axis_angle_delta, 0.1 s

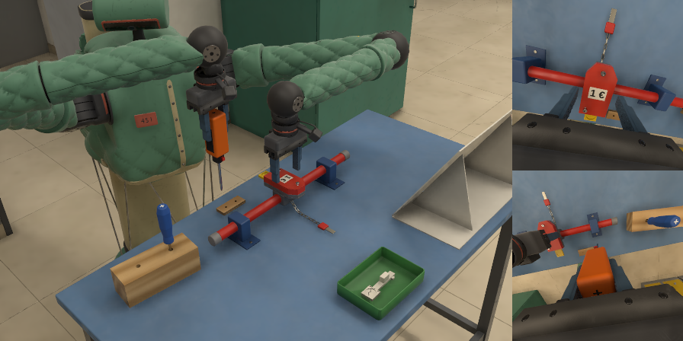R 609 2 290, -1 0 -100, 30 -95 -1, 42. L 617 184 117, 0 -1 -100, 29 -96 1, 68. Base. Camera 1709 -429 959, -75 36 -56, 46 89 -5

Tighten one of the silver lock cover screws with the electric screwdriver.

right position: 0.1 0.6 0.1; gripper: 3.2
left position: -0.3 0.4 2.2; rotation: -0.96 -0.29 0.00 5.0; gripper: 2.8
base: 0.0 0.0 0.0
